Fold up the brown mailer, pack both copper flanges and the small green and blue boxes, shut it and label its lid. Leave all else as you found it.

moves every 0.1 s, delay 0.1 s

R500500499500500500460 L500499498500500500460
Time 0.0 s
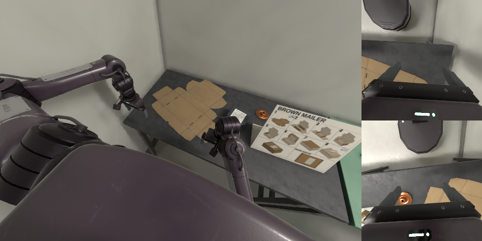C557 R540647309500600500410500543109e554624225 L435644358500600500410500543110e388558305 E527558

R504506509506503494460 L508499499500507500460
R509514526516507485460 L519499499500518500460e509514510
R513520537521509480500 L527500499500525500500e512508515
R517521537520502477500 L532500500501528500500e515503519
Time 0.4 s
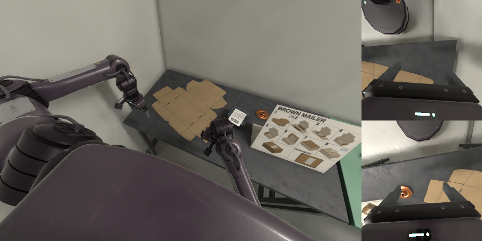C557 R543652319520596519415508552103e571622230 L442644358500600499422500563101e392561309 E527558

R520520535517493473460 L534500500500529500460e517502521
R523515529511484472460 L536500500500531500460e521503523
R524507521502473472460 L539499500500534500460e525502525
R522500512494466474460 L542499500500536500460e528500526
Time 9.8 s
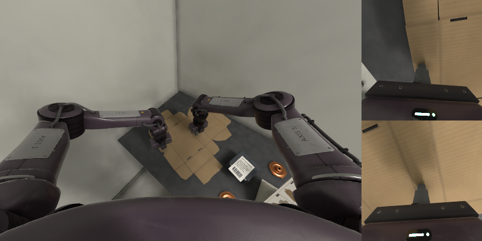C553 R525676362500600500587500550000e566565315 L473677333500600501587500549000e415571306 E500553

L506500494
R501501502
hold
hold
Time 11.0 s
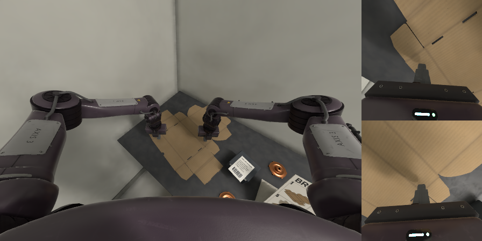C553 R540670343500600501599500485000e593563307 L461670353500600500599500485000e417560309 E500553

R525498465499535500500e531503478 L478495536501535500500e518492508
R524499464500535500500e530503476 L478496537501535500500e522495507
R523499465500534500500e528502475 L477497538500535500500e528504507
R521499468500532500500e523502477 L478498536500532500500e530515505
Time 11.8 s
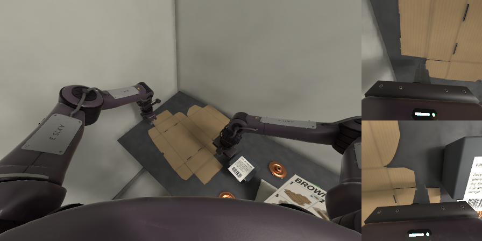C553 R554670323500600500565500424000e611564292 L447669376500600500565500424000e429560312 E500553

L499500498500500500500
L500499498
hold
hold
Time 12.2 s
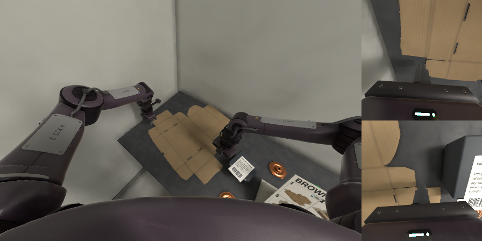C553 R554670323500600500564500424000e611564292 L448669376500600500564500424000e429561313 E500553

hold
L498499497
R499499498 L498499496
hold
hold
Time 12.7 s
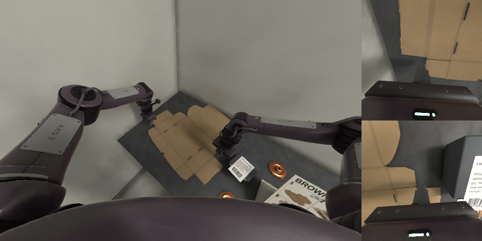C553 R554669323500600500565500424000e611564292 L447669376500600500565500424000e428560312 E500553

R499509499 L497512498
R499517499 L496524499500500499500e515527497
R499516499 L497522499
R498510500 L499512498
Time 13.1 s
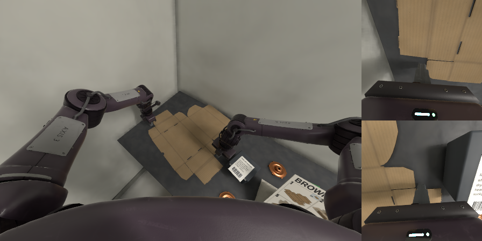C553 R554674323500600500565500424000e609566293 L446676376501600500565499424000e432567312 E500553

R496505499 L503503497
R491500498 L505499496
R486498498 L498498496
R484498498 L488498496
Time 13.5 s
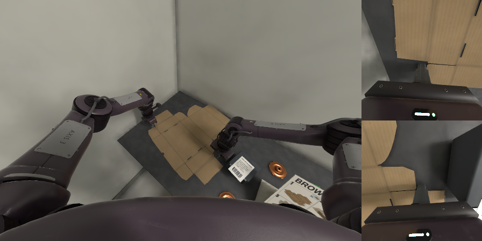C553 R551676323500600500564500424000e607568294 L448677376501600500564499424000e432568312 E500553

R485499500500498500500 L481499494500498500500
R487500504500496500500 L480500490500496500500
R497500514500492500500 L483500480500492500500
R507499523500487500500 L487499472500487500500
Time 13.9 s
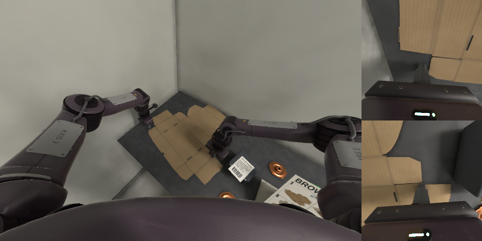C553 R546676324500600499568500427000e603569297 L440678372501600500568500427000e422566310 E500553

R511500527501485500500 L490498468500485500500
R509501529501484500500 L491498468500484500500
R507500530500484500500e485495513 L492497469500484500500
R506500532500485500500e482495515 L494498469500485500500
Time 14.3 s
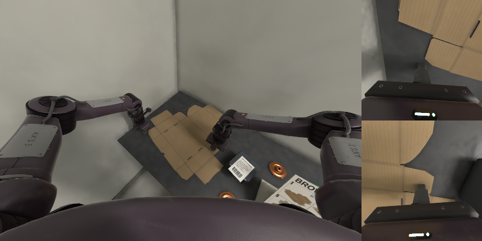C553 R549677337500600500583500445000e600567302 L436677359500600501583500444000e406564303 E500553

R504500532500485500500 L496500470500485500500
R503500531501485500500 L498501469499484500500
R504500530501485500500 L503500468500485500500
R505499529500484500500 L508500467500485500500
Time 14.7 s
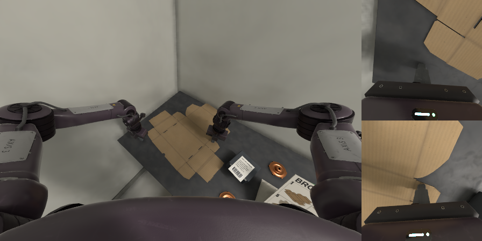C553 R551676351500600500594500466000e592565307 L435677346500600501594500466000e397564296 E500553

R505499529500484500500 L512500467500484499500
R505499528501485500500 L514501466500485500500
R503500526501485500500 L517500467500485500500
R502501523500485500500 L518499469499485500500
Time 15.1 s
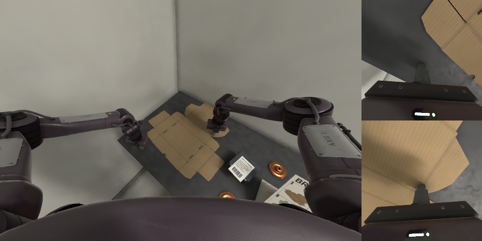C553 R553676364500600499599500489000e583565311 L441677331500600501599500489000e392566291 E500553

R500500518501489500500 L514500477499489500500
R499499510501493500500 L510500485500493500500
R500499504 L506499493
L502499497
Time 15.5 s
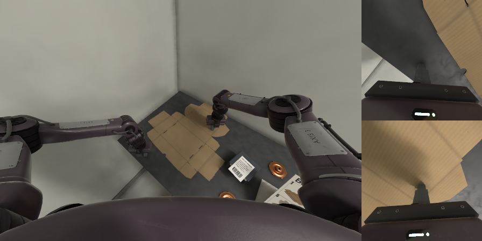C553 R552676372500600499600500504000e576566313 L446677323500600501600500504000e392568290 E500553

hold
hold
hold
hold
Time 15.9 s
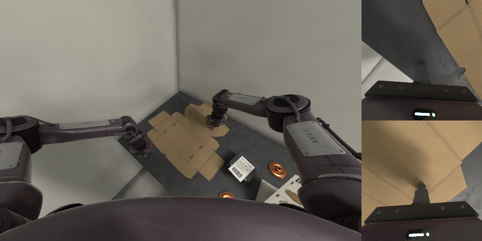C553 R552676372500600500600500504000e576566313 L446677323500600501600500504000e392568290 E500553

R501499498 L501500500
R501499497
L501499500
hold
hold
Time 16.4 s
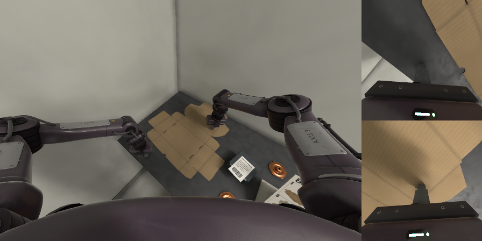C553 R552676372500600500600500504000e577566313 L447677323500600501600500504000e392568291 E500553

L500500499
R501493495500502500500 L500494504500502500500
R502483489500505500500 L499484511500506500500
R504481475500512500500 L498481526500513500500
R505488457500522500500 L498487544500522500500e519488520
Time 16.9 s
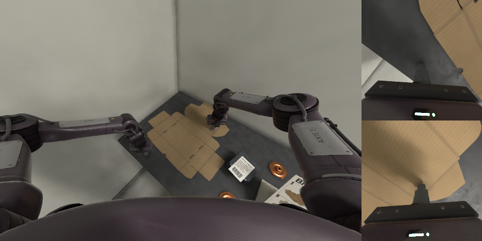C553 R553672368500600500600500498000e585562310 L446673327500600501600500497000e393565292 E500553

R507495448500529500500e541497478 L498493556500528500500
R508498446500530500500e536499478 L499496560500529500500
R506500446500529500500 L499499559500528500500
R503502447499529500500 L497500560501528500500
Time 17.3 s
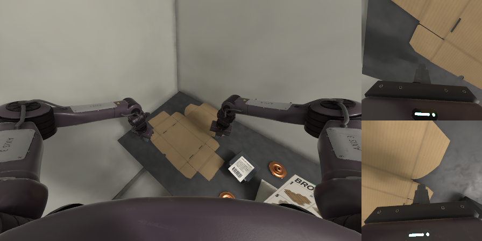C553 R556670346500600500590500457000e603561300 L445671352501600500590499457000e407562304 E500553

R501503457499524500500 L497502551501524500500e552502523
R500508472500515500500 L498508533501516500500
R500508485500508500500 L499509518501508500500
R500504493 L498507505501503500500
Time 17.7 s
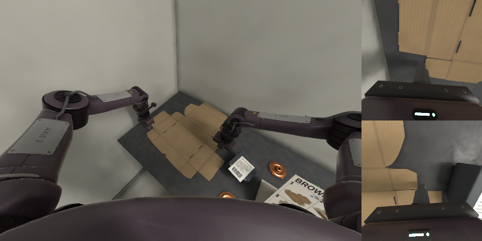C553 R557672330500600500573500431000e609564294 L444673371501600500573499432000e423564311 E500553

R499500498
hold
hold
hold
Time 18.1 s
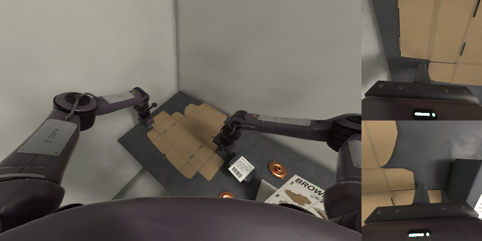C553 R557673329500600500572500431000e609564294 L444675372501600500572499430000e424565310 E500553

hold
R500500501 L499498498
hold
hold
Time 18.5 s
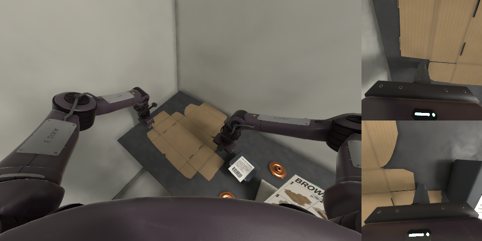C553 R557673330500600500572500431000e609564294 L443674372501600500572500431000e423564310 E500553

hold
R498505499 L501505497
R496511499 L501509496
R496510499 L501508496
R496505498 L501505498
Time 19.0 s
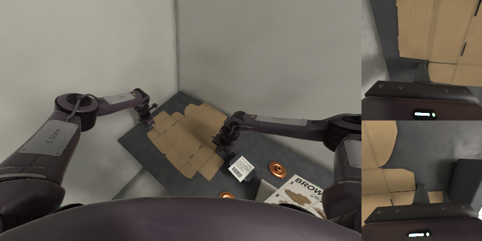C553 R556676330500600500572500431000e607566295 L444677372501600500572500431000e424566310 E500553

R494501498 L504502498
R491500498 L506501497
R488500498 L501501495
R486500496 L490501494
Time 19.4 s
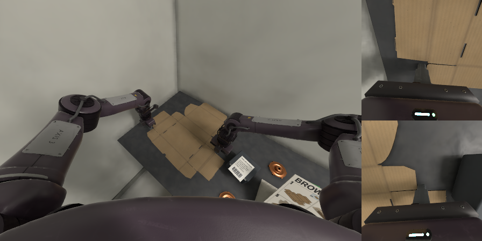C553 R553677330500600500572500431000e605567297 L445678372501600500572500430000e425567311 E500553

R483500496500499501500 L482501491500499500500
R482500497500498501500 L480500490500498500500
R487500498 L487500493
L495500496
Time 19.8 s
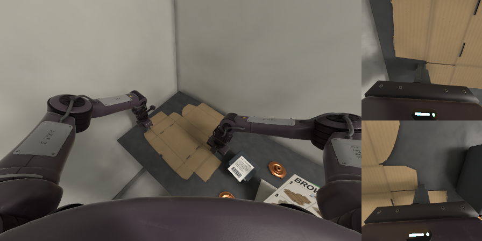C553 R548677329500600500573500432000e602568299 L439678369501600501573500432000e418565309 E500553

R498500499
hold
R499500500500499500500 L500500497
R500500505500497500500 L497500491500497500500
